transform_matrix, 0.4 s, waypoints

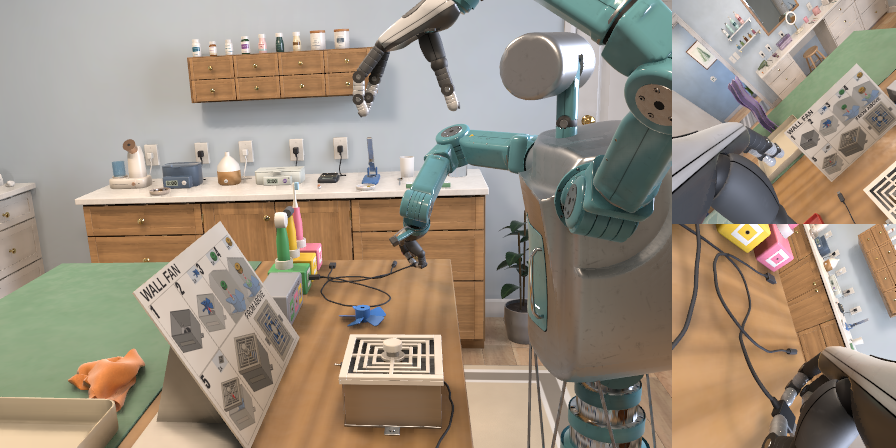R 383 -354 47, -30 -16 -94, 47 -88 0, 6, tips 18 32 107, 19 60 108, 7 45 63. L 376 377 516, 0 0 -100, -100 0 0, 96, tips 15 12 123, 21 -106 124, 4 -106 125. Base. Camera 348 1265 580, 14 -96 -25, -99 -14 -5
right matrix: 0.830 0.468 -0.303 0.383 0.438 -0.884 -0.164 -0.354 -0.345 0.003 -0.939 0.047; gripper: 0.006; thumb: 0.018 0.032 0.107; index: 0.019 0.060 0.108; middle: 0.007 0.045 0.063
left matrix: -0.001 -1.000 0.002 0.376 -1.000 0.001 -0.002 0.377 0.002 -0.002 -1.000 0.516; gripper: 0.096; thumb: 0.015 0.012 0.123; index: 0.021 -0.106 0.124; middle: 0.004 -0.106 0.125
base: 0.000 0.000 0.000

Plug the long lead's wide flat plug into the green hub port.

right matrix: 0.580 0.785 -0.217 0.405 0.739 -0.619 -0.264 -0.309 -0.342 -0.007 -0.940 0.054; gripper: 0.000; thumb: 0.018 0.039 0.103; index: 0.020 0.051 0.104; middle: 0.007 0.045 0.062
left matrix: -0.001 -1.000 0.003 0.376 -1.000 0.001 -0.002 0.377 0.002 -0.003 -1.000 0.516
